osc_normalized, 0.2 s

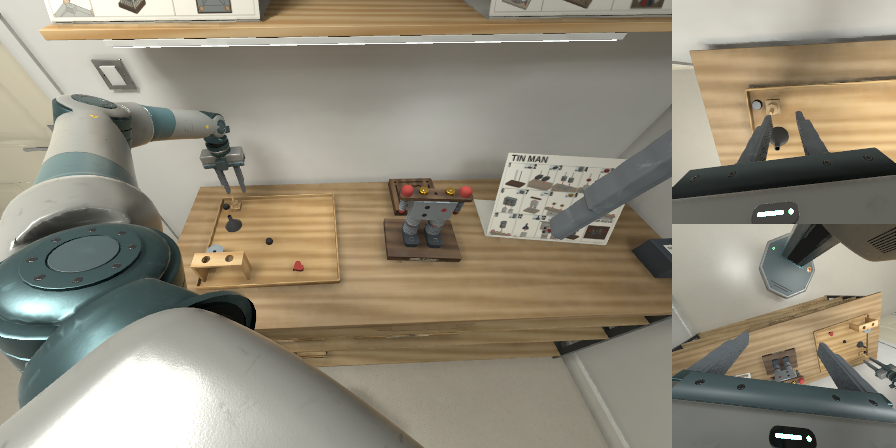R 409 -106 1360, -4 19 -98, -26 95 19, 128. L 473 772 902, 0 -1 -100, 70 -72 0, 44. Base. Head 36 51. Camera 116 48 1583, 51 37 -78, 59 -81 0

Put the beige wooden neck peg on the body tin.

[0.000, 0.000, 0.000, 0.000, 0.000, 0.000, -1.00, -0.043, 0.064, -0.048, 0.000, 0.000, 0.000, 0.31, 0.000, 0.000, 0.000, 0.000, 0.000]
